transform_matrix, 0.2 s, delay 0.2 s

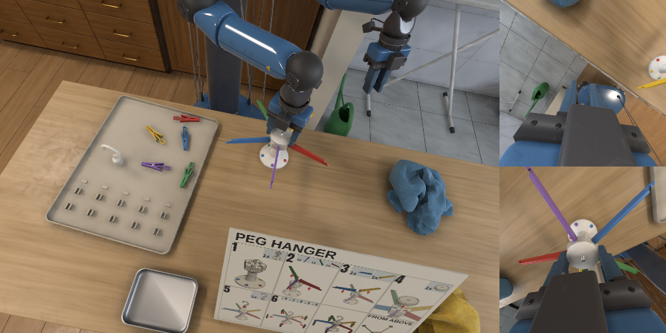R 492 31 945, 0 0 -100, -71 -71 0, 58. L 415 320 992, 25 0 -97, 0 -100 0, 24. Camera 852 -205 1556, -41 19 -89, 24 97 9
right matrix: 0.707 -0.707 0.002 0.492 -0.707 -0.707 0.002 0.031 0.000 -0.003 -1.000 0.945; gripper: 0.058
left matrix: 0.969 -0.003 0.247 0.415 -0.004 -1.000 0.001 0.320 0.247 -0.002 -0.969 0.992; gripper: 0.024

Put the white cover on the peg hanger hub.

right matrix: 0.708 -0.706 0.000 0.492 -0.706 -0.708 0.001 0.031 0.000 -0.001 -1.000 0.944; gripper: 0.074
left matrix: 0.969 -0.003 0.247 0.415 -0.004 -1.000 0.001 0.320 0.247 -0.001 -0.969 0.992
